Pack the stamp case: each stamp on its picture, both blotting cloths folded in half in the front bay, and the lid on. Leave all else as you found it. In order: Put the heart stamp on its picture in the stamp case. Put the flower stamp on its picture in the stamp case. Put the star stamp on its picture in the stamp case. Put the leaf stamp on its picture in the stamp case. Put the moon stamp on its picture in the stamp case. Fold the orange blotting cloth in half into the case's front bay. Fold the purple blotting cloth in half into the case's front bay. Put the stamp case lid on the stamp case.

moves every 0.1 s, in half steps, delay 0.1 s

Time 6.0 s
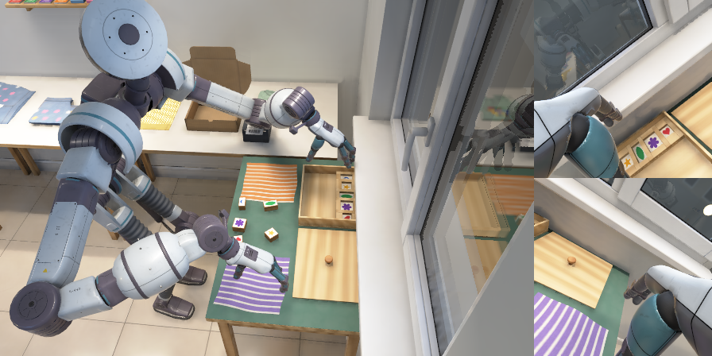C546 R478778415500600500597500476119t521487652i530630654m506630655e348736373 L540763524500600500403500524119t521514652i530370654m506370654e478776616

hold
E510499
E536497
E570494
E598492
E608491
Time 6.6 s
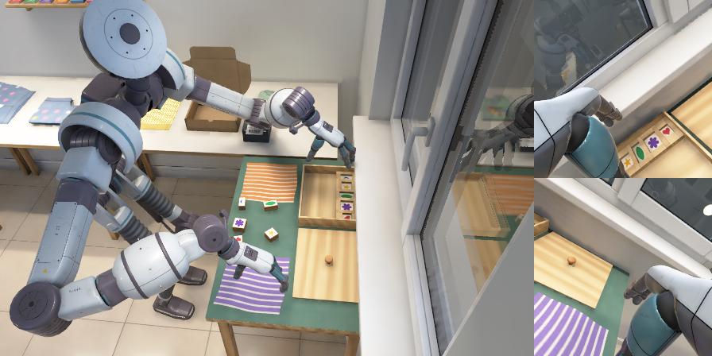C546 R478778415500600500597500476119t521487652i530630654m506630655e348736373 L540763524500600500403500524119t521514652i530370654m506370654e478776616

E596492
E565494
hold
hold
hold
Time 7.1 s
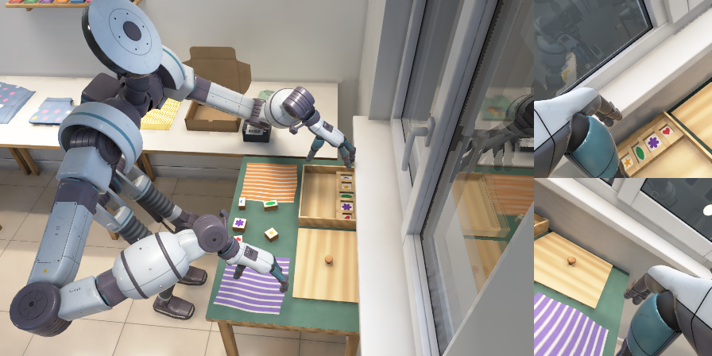C546 R478778415500600500597500476119t521487652i530630654m506630655e348736373 L540763524500600500403500524119t521514652i530370654m506370654e478776616

hold
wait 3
L499498496
L496496484500504498500
L490492467499510494500e510488498
L481488449498516492500e516478498
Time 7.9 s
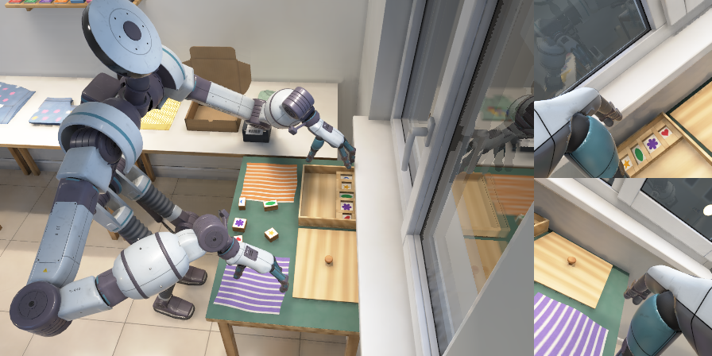C546 R478778415500600500597500476119t521487652i530630654m506630655e348736373 L539762521502600500404502527119t521514652i530370654m506370654e478775615

L473482433498522490500e521472495
L463482416497528488500e526468487
L452482405497532486500e528462487
L439486396497536486500e532456486
L426490393497540488500e533450486
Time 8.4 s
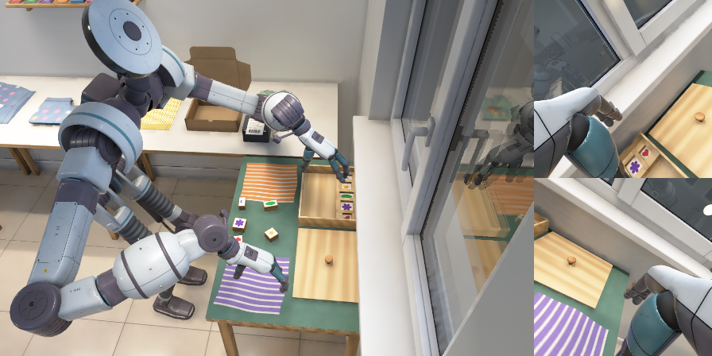C546 R478778415500600500597500476119t521487652i530630654m506630655e348736373 L530758500512599497414512549119t521514652i530370654m506370654e485766612

L411498392498544490500e534446487
L400504397496546491500e534440487
L392516405498546492500e533438490
L385530419499548496500e531434490
L380538433502546500500e529430493
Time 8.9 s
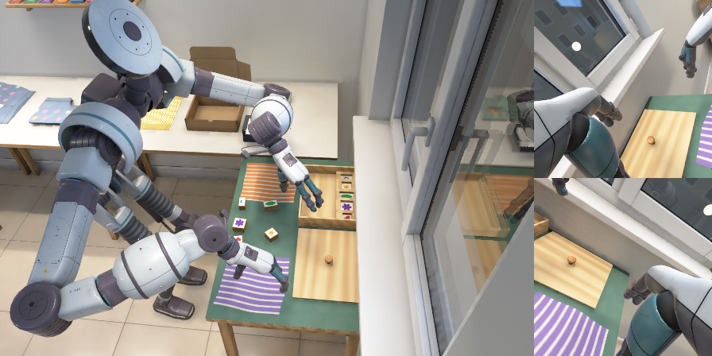C546 R478778415500600500597500476119t521487652i530630654m506630655e348736373 L505761474518598492441518579119t521514652i530370654m506370654e494750608

L381550451503544503500e526432496
L385554467503542505500e524430496
L391560486506538509500e520432499
L399562500507534511500e518434500
L410562512507530511500e515436501
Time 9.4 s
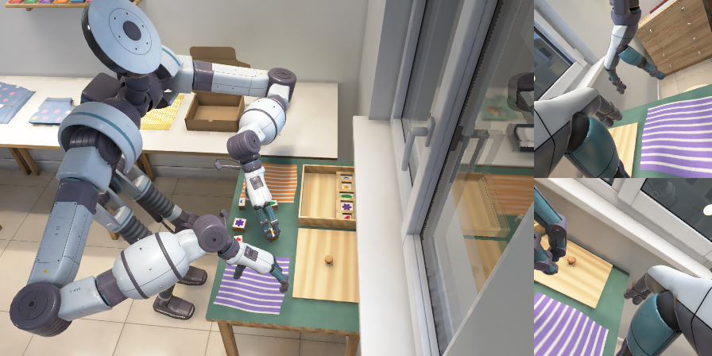C546 R478778415500600500597500476119t521487652i530630654m506630655e348736373 L476775467513599492470512595119t521514652i530370654m506370654e500732606

L421560522509526512500e513442501
L433550527509522512500e511444501
L444546530509518512500e509452502
L456538530507514511500e505458503
L467530527506510509500e505466503
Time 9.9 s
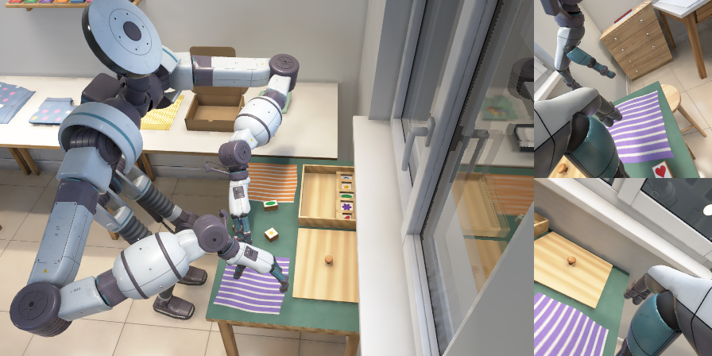C546 R478778415500600500597500476119t521487652i530630654m506630655e348736373 L460788474504600497487503599119t521514652i530370654m506370654e503720606

L476522520506508507500e502474501
L485516514e502484500
L493504506501502504500
hold
hold
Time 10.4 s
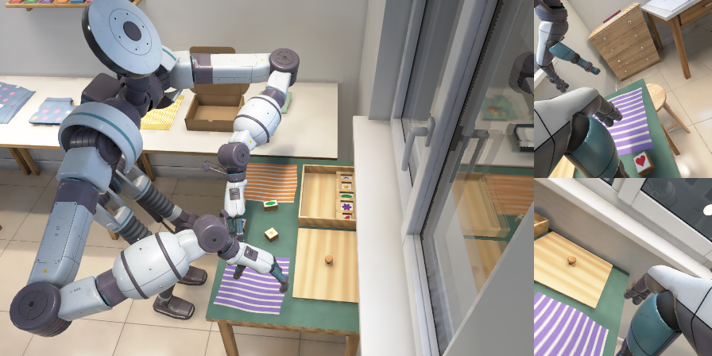C546 R478778415500600500597500476119t521487652i530630654m506630655e348736373 L456791477500600500491500600119t521514652i530370654m506370654e503716606

hold
L500506498t500499500i500501500m500501500
L498510499t500496501i500504501m500504500
L498518499t500493501i500507501m500508500
L498522500t500491501i500509501m500510500
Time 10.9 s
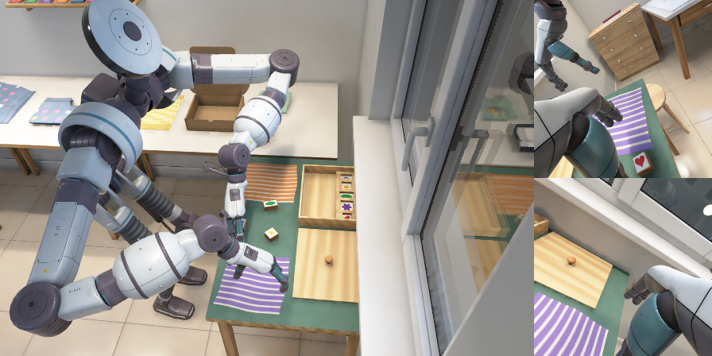C546 R478778415500600500597500476119t521487652i530630654m506630655e348736373 L456793477500600500491500600115t522509653i530375655m506374654e503718606

L496528501t500490500i500510500m500510500
L498528499t500490500i500510500m500510500
L498530499t500490500i500510500m500511500
L498530499502502500500t500489500i500510500m500511500
L498528500t500489500i500510500m500511500
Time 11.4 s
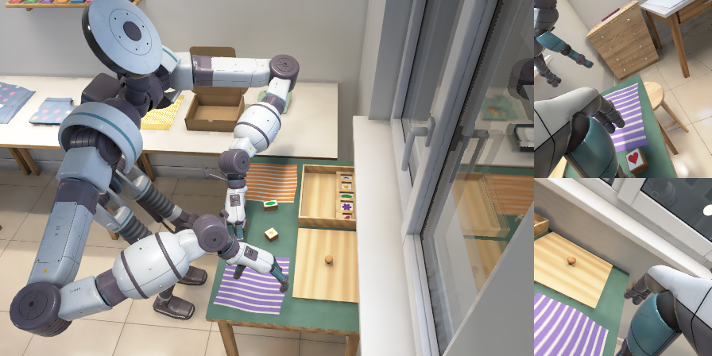C546 R478778415500600500597500476119t521487652i530630654m506630655e348736373 L455800477500600500492500600081t522493653i530392655m506391654e502723605

L498524499t500489500i500510500m500511500e499510496
L498520500t500490500i500511500m500511500e498510499
L498512499t500490500i500510500m500505500e500508498
L500506500t500498500i500505500m500505500e500506500
L500502500t500498500i500503500m500504500e500502500
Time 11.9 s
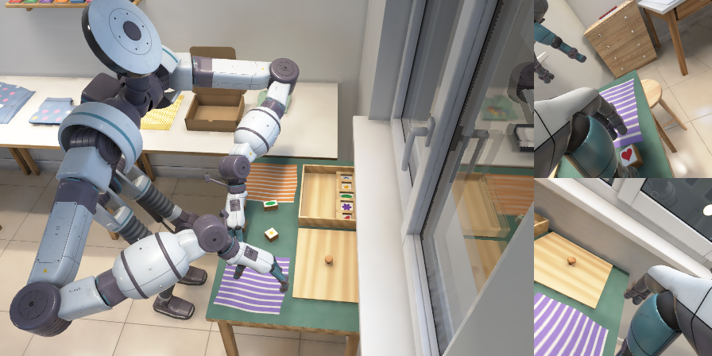C546 R478779415500600500597500476119t521487652i530630654m506630655e348736373 L454805477500600501492499600053t522479653i530407655m506404654e502726604

Lt500502500m499500500e500498500
Lt500495499i500505499m500501499
Lt500499500i500500499m500501500
Lt500499500i500500499m500501500
Lt500494500i500503500m500502500
Lt499500500i500499501m500499500
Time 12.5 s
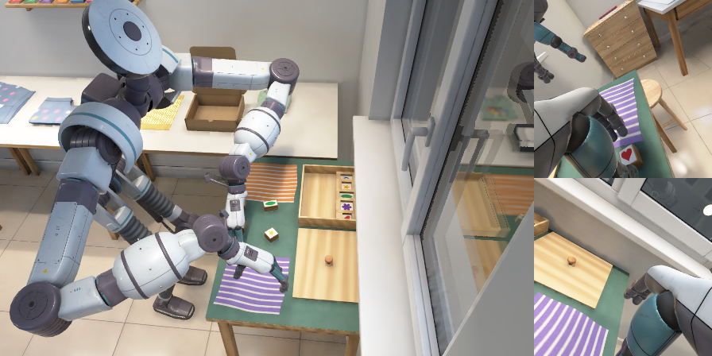C546 R478778415500600500597500476119t521487652i530630654m506630655e348736373 L454804477500600501492499600049t522478653i530409654m506407654e502726604

Lt500495500i500502500m500502500
Lt500502500i500497500m500500501
L500504500
L500510500
L500514500m500500499
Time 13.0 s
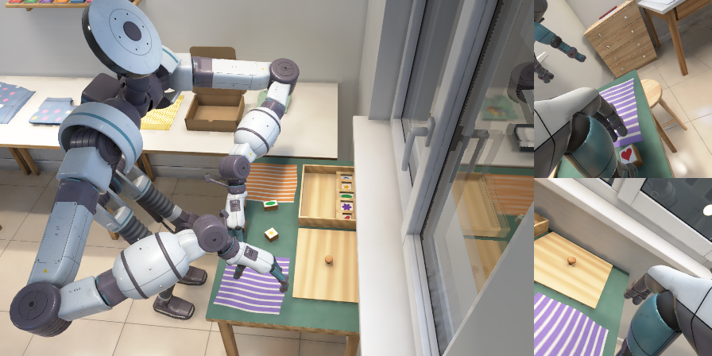C546 R478778415500600500597500476119t521487652i530630654m506630655e348736373 L454805477500600501492499600048t521476653i530408654m506408655e502726604

L500512500
L502512501
L502512501500498500500
L502512500
L500512500
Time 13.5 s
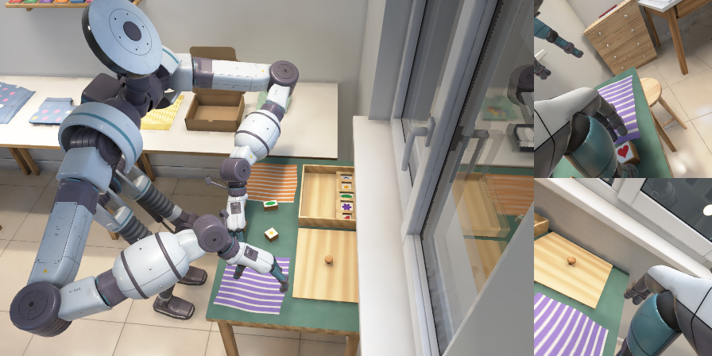C546 R478778415500600500597500476119t521487652i530630654m506630655e348736373 L455808477500600501491499600048t521476653i530408654m506408654e502729605

L500512500
L502512501
L502510501
L500510502
L500506500
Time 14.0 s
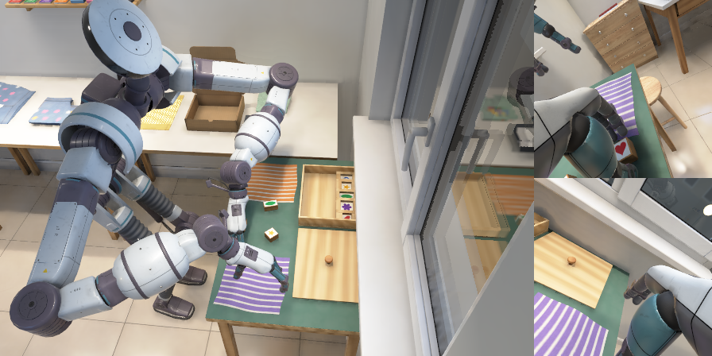C546 R478778415500600500597500476119t521487652i530630654m506630655e348736373 L455811477500600501491499600048t521476653i530408654m506408654e501731605

hold
L500500498498500499500
L500500500
hold
Lt500498500i500502500m500502500
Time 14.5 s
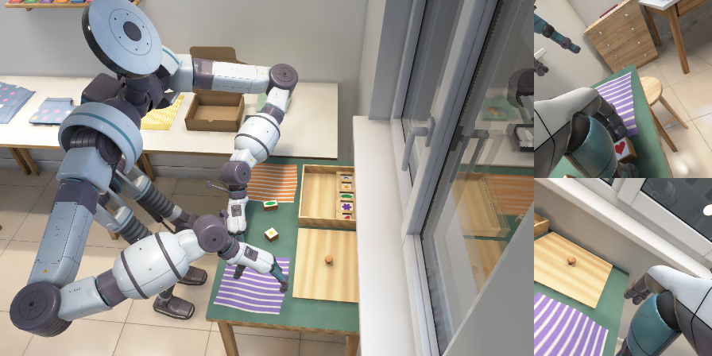C546 R478778415500600500597500476119t521487652i530630654m506630655e348736373 L455812477500600500491500600048t521476653i530408654m506408654e501732606

Lt500495500i500504500m500504500
Li500504500
Lt500496500i500504500m500504500
Lt500497500i500504500m500504500
Lt500497500i500504500m500504500
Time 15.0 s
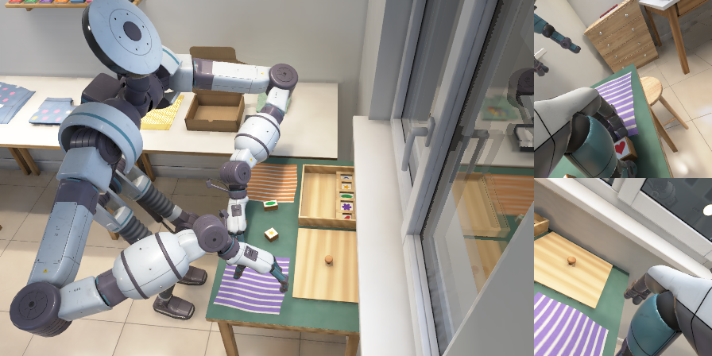C546 R478778415500600500597500476119t521487652i530630654m506630655e348736373 L455812477500600500491500600037t522471653i530414654m506413654e501732606

Lt500497500i500504500m500504500
Lt500496500i500504500m500504500
Li500504500m500504500
Lt500501500i500504500m500504500
Lt500497500i500501500m500499500
Lt500492498i500503499m500500499
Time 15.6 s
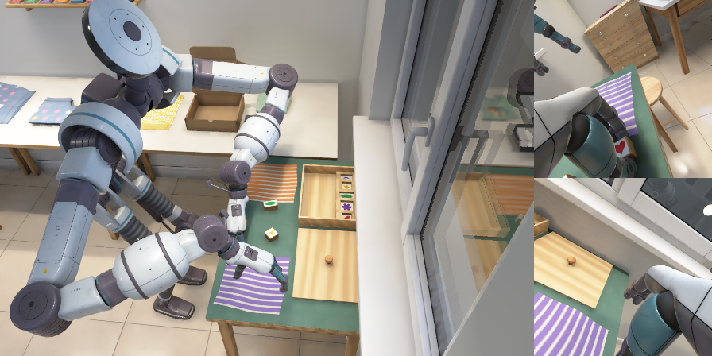C546 R478778415500600500597500476119t521487652i530630654m506630655e348736373 L455812477500600500491500600030t522469653i530419655m506419654e501732605

Lt501487497i500505498m500501499
Lm500503499
Li500508498m500505499
hold
hold
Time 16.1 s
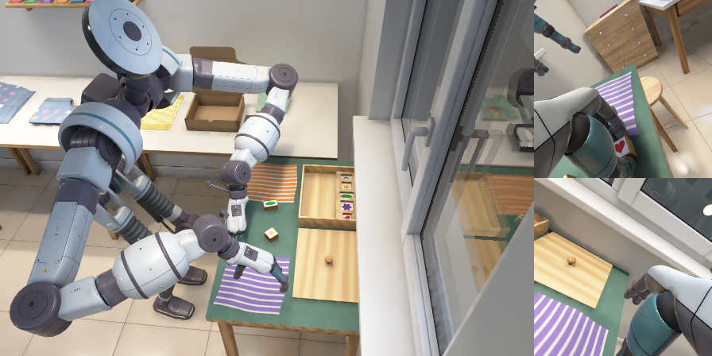C546 R478778415500600500597500476119t521487652i530630654m506630655e348736373 L455812477500600500491500600027t522466653i530419654m506418654e501732606

L500486500
L500470500e506472499
L504450499
L506442500500498500500
L511448503498488500500
L518460508496476499500
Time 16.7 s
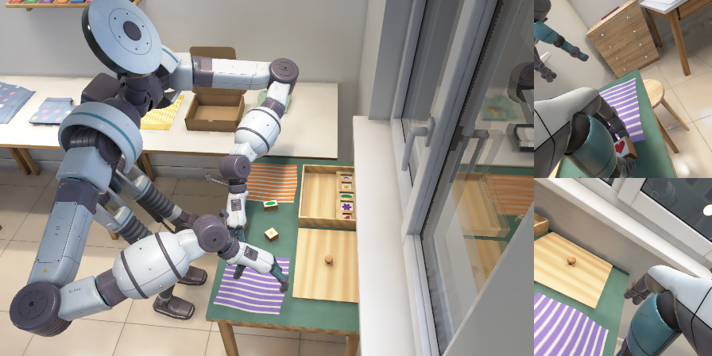C546 R478778415500600500597500476119t521487652i530630654m506630655e348736373 L456802477500600499490501599027t522466653i530419654m506418654e502725607

L530472511495470497500e496508524
L539476515495468495500e495508528
L549480517493468496500e494508532
L554484519493468498500e490512535
L561486522495468497500e490512535
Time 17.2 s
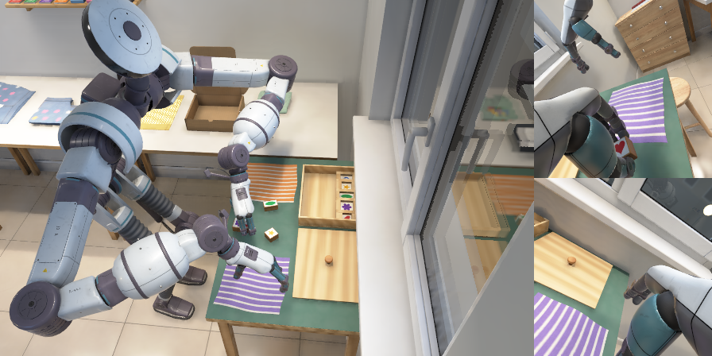C546 R478779415500600500597500476119t521487652i530630654m506630655e348736373 L466795480503600494464507593027t522466653i530419654m506418654e500727615

L565486523495468495500e490510535
L568490524493468496500e488510536
L570492524493468496500e488510534
L572494523495468495500e489510530
L571496521495468495500e491512523
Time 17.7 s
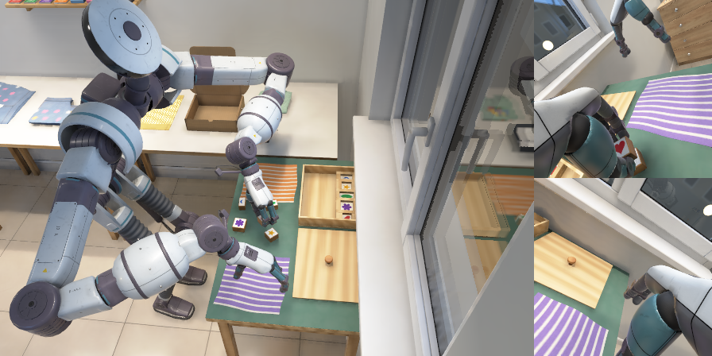C546 R478778415500600500597500476119t521487652i530630654m506630655e347736373 L483792486508599490440513579027t522466653i530419654m506418654e497730623

L572498523494468493500e492512518
L572502523494468493500e494514516
L574502523496470493500e494512510
L578502522498470492500e497510503
L578500524500470490500e498508500
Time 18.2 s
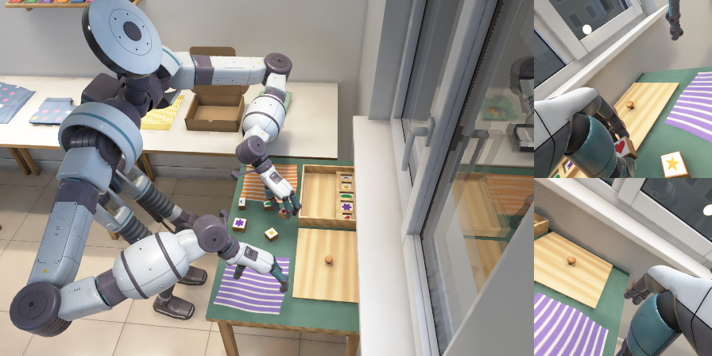C546 R478778415500600500597500476119t521487652i530630654m506630655e348736373 L502792492515598489421519558027t522466653i530419654m506418654e496732627

L578500524500470490500e498506499
L578500522498470490500e499506496
L580504521498470490500e500506494
L579510520498470492500e501512487
L582508517500470490500e502510483
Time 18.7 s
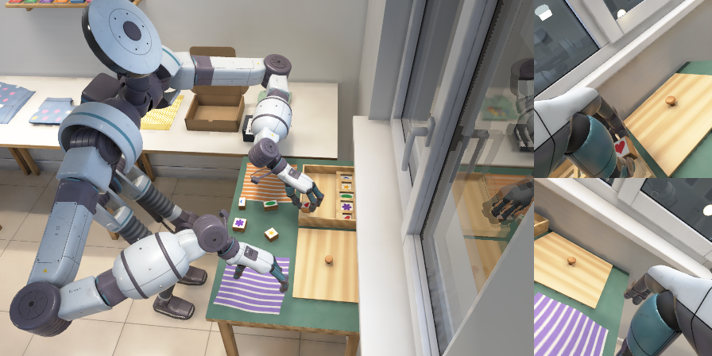C546 R478778415500600500597500476119t521487652i530630654m506630655e348736373 L523792498525597492410526535027t522466653i530419654m506418654e495734627

L581510513500470490500e504512476
L581510509500470490500e507514469
L579516501498476492500e506514468
L575522496499484494500e505512472
L565534494e502514477
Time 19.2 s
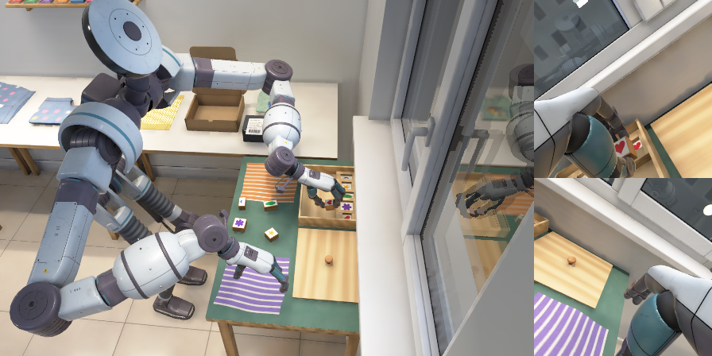C546 R478778415500600500597500476119t521487652i530630654m506630655e348736373 L544795501532595498406532513027t522466653i530419654m506418654e496737620

L552542493e500516482
L540540494
L527530493
L513518495
hold
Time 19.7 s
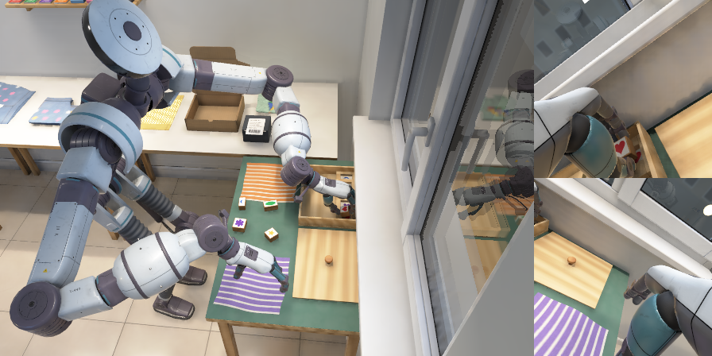C546 R478778415500600500597500476119t521487652i530630654m506630655e348736373 L555804499532595499406532511027t522466653i530419654m506418654e496741616

hold
hold
hold
hold
L501504498500500502500
L501506498501500504500
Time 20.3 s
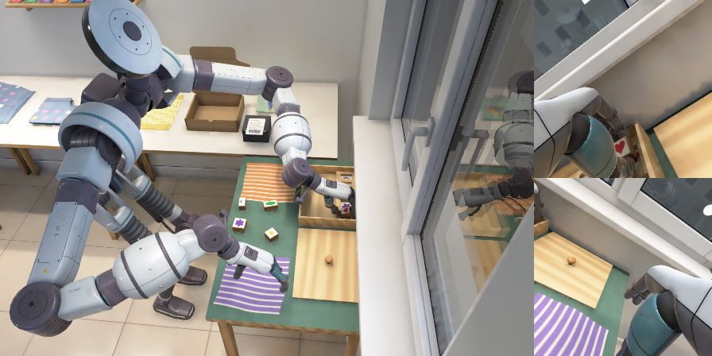C546 R478778415500600500597500476119t521487652i530630654m506630655e348736373 L555804499533594498406533511027t522466653i530419654m506418654e496741616

L503508497501500504500
L504508499501500506500
L504510499501500506500
L500500500500500498500
hold
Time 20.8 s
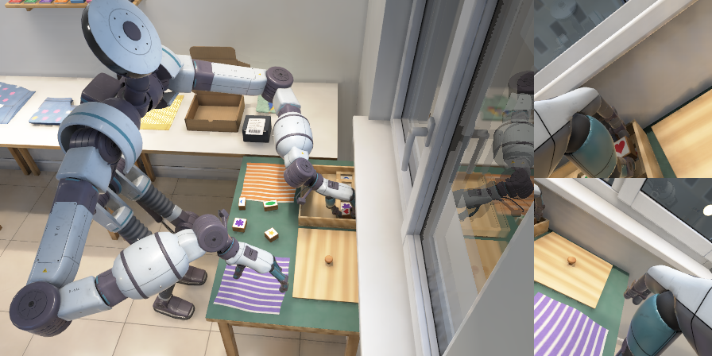C546 R477778415500600500597500476119t521487652i530630654m506630655e347736373 L555805499529596499405529511027t522466653i530419654m506418654e496741616

hold
hold
hold
hold
L500500500
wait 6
L498500499500502500500
L498500499499502502500
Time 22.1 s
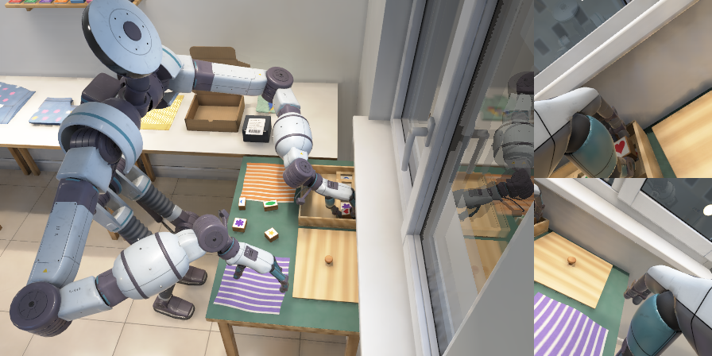C546 R478778415500600500597500476119t521487652i530630654m506630655e348736373 L555805499531595499406531512027t522466653i530419654m506418654e496741616

L500502498499502504500
L502504500501500506500
L502506500501500506500
L500508502
L500508502500500502500
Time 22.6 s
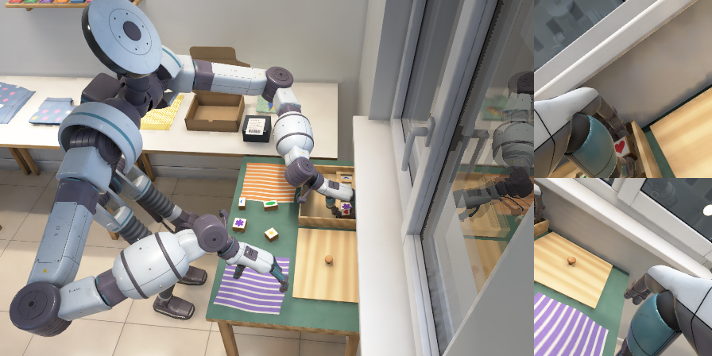C546 R478778415500600500597500476119t521487652i530630654m506630655e348736373 L555805498527596499404527512027t522466653i530419654m506418654e496741616

L500500500500500500500
hold
hold
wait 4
L499502502t500490498m501505498
hold
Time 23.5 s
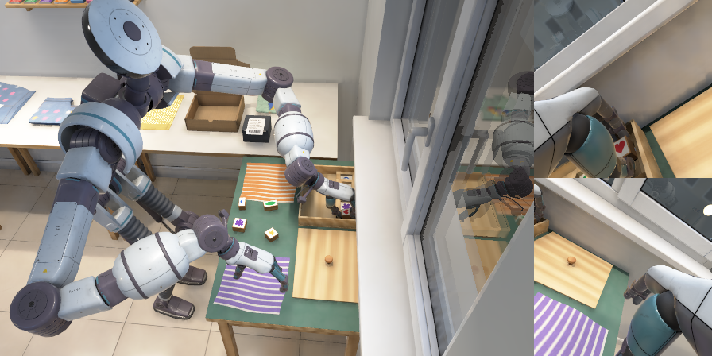C546 R478778415500600500597500476119t521487652i530630654m506630655e348736373 L555805498527596499404527512027t522466653i530419654m506418654e496741616

hold
L500504500
hold
hold
L500502502
hold
hold
hold
hold
L500504500
hold
L500502500
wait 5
Lt500494499i500504499m500503499
Lt500499500i500501500m500501500
Lt500501500i500499500m500499500
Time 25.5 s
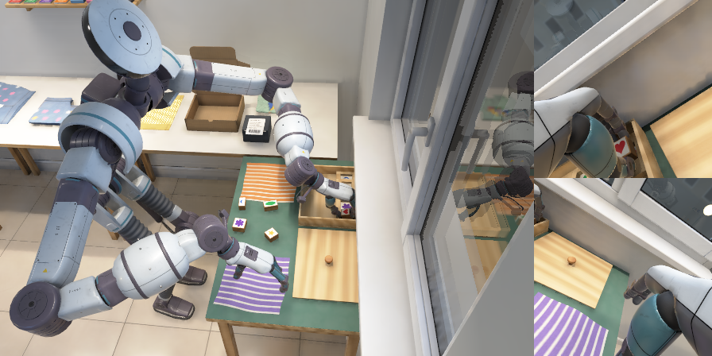C546 R478778415500600500597500476119t521487652i530630654m506630655e348736373 L555805499527596498404527512027t522466653i530419654m506418654e496741616

hold
Lt500502500i500499500m500499500
hold
Lt500505500i500497499m500497499
Lt500506500m500497499
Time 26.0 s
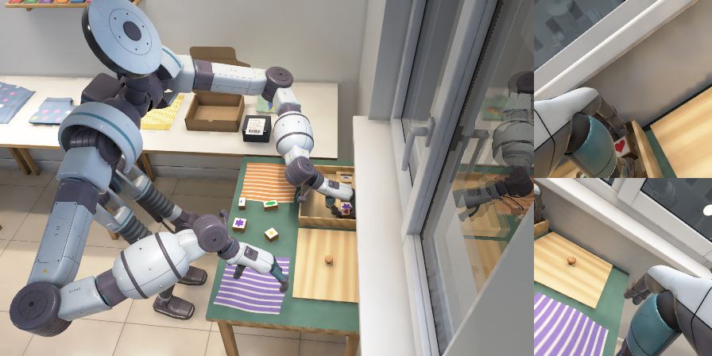C546 R478778415500600500597500476119t521487652i530630654m506630655e348736373 L555805499527596499404527512030t522467652i530416655m506416655e496741616

Li500498500
Lt500506501
Lt500506501
hold
Lt500506501
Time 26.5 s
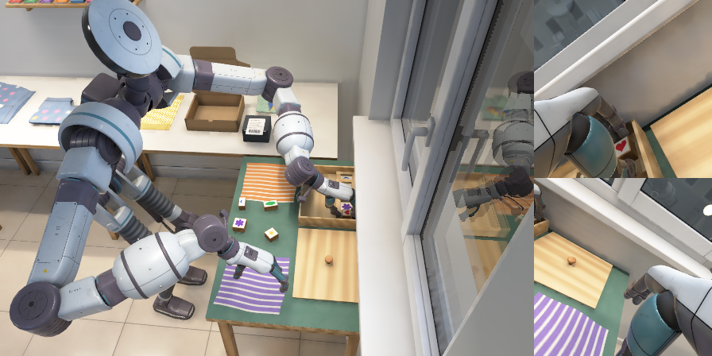C546 R478778415500600500597500476119t521487652i530630654m506630655e348736373 L555805499527596498404527512036t522470652i530413654m506413654e496741616

L500504500
hold
L500500500
L498496500499500496500
L496492501496500493500
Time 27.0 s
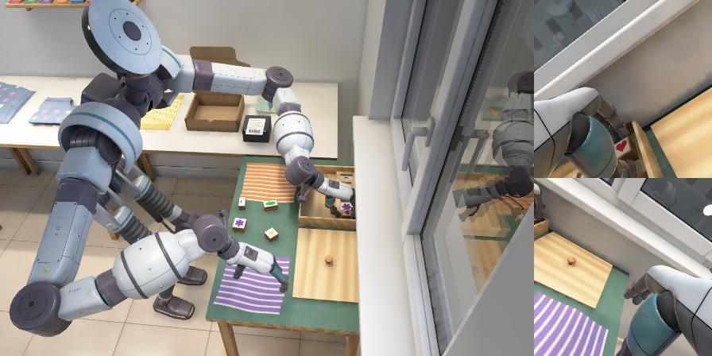C546 R478778415500600500597500476119t521487652i530630654m506630655e348736373 L555805499527596498405527512040t522473653i530413654m506413654e496741617

L488488501495500489500
L482488500497500488500t500498500
L475494500498502492500t500497500i500499500m500500501
L478500501t499497500m500499501
L482504502
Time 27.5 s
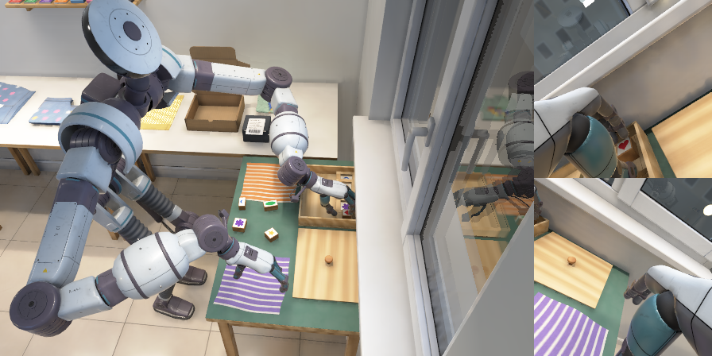C546 R478778415500600500597500476119t521487652i530630654m506630655e348736373 L551803499534594495407534512039t522473653i530413654m506413654e495743619

L488504503
hold
hold
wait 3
L500502500
L500504500
